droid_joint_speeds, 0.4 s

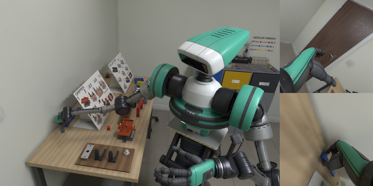R joints 22 41 26 49 -19 -67 13, 301 -786 855, -57 -25 -79, 49 -87 -8, 7, tips 15 32 124, 15 64 125, 7 45 62, -10 41 56, -22 42 51. L joints 16 31 -3 129 69 -50 68, 460 78 1226, 9 -99 -10, -100 -9 -2, 96, tips 15 12 123, 21 -106 124, 4 -106 125, -13 -107 122, -28 -104 102. Torso joints 333. Base. Camera 864 266 1686, -71 -53 -47, -61 79 3

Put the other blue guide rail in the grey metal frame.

[0.28, -0.07, -0.20, -0.15, -0.14, -0.05, 0.11, 1.00, 0.000, -0.024, 0.008, -0.002, 0.023, 0.011, 0.000, 0.000, 0.003, 0.001, 0.004, -0.002, 0.000, 0.000, 0.000, 0.00, 0.00, 0.00, 0.01, 0.00, 0.00, 0.00, 0.00, 0.000, 0.000, 0.000, 0.000, 0.000, 0.000, 0.000, 0.000, 0.000, 0.000, 0.000, 0.000, 0.000, 0.000, 0.000, 0.000, 0.000, 0.000, 0.000]
